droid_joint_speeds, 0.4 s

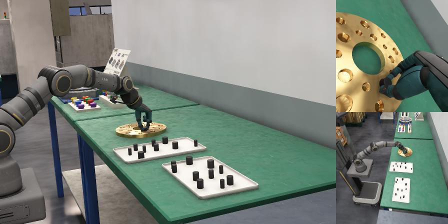R joints -21 51 12 57 -20 36 16, 625 295 28, 0 0 -100, 93 37 0, 5, tips 13 27 105, 14 52 105, 6 38 54. Torso joints 476. Base. Camera 71 -1336 441, 37 91 -20, 92 -38 -5

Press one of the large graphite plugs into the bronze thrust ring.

[0.00, -0.04, 0.01, 0.01, 0.01, 0.03, -0.01, 1.00, 0.000, 0.000, 0.000, 0.000, 0.000, 0.000, 0.000, 0.000, 0.000, 0.000, 0.000, 0.000, 0.000]
